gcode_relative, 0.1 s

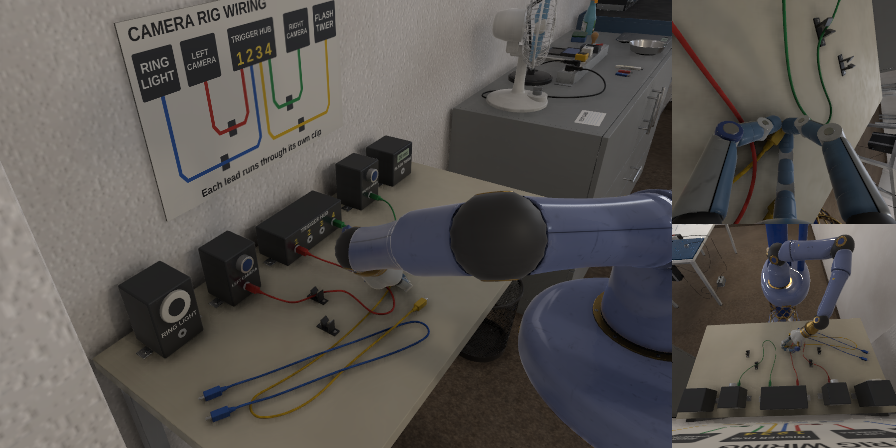R 505 11 798, 14 -70 -71, -78 -51 35, 6, tips 0 -12 145, 5 3 143, -11 9 145. Base. Camera 72 730 1456, 53 -66 -54, -80 -60 -5

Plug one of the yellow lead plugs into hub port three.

G91 G1 X0.6 Y-4.6 Z0.2 A0.0 B0.0 C0.0 S0.0
M100 (thumb) 0.0 -2.2 1.2
M100 (index) 3.0 1.8 2.0
M100 (middle) -2.8 1.9 1.9
